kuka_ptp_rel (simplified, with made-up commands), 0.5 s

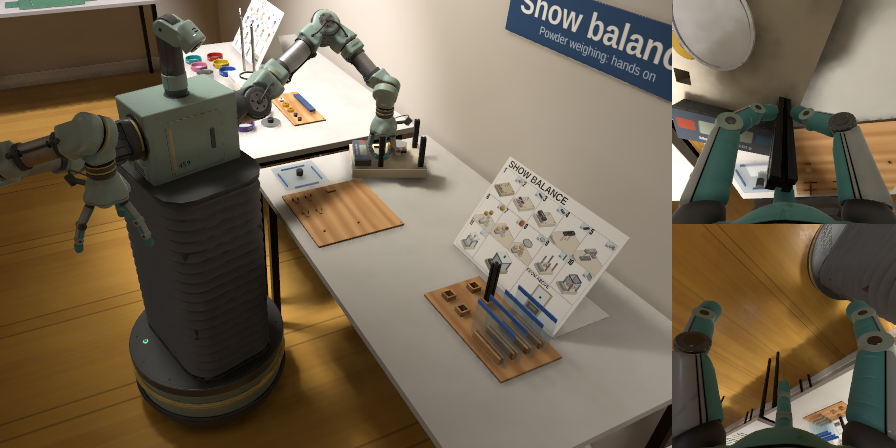R joints 125 67 -94 123 -112 134 100, 339 -328 273, 0 0 -100, 0 100 0, 142, tips 0 -82 147, 71 41 147, -71 41 147. L joints 28 121 -67 105 -86 62 -25, 181 642 77, -2 2 -100, 99 14 -2, 17, tips 0 17 146, 15 -7 146, -14 -7 146. Torso joints 250. Base. Camera 1423 -636 1029, -62 54 -58, 64 76 2

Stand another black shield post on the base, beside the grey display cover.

L: PTP_REL {A1 -0.05, A2 -0.17, A3 -0.09, A4 -0.09, A5 -0.04, A6 -0.16, A7 0.08}
L: GRIP(20.9)
L: SET_thumb({thumb_x 0.0, thumb_y 12.2, thumb_z 4.9})
L: SET_index({index_x 8.4, index_y -8.2, index_z 3.6})
L: SET_middle({middle_x -7.2, middle_y -6.4, middle_z 3.2})
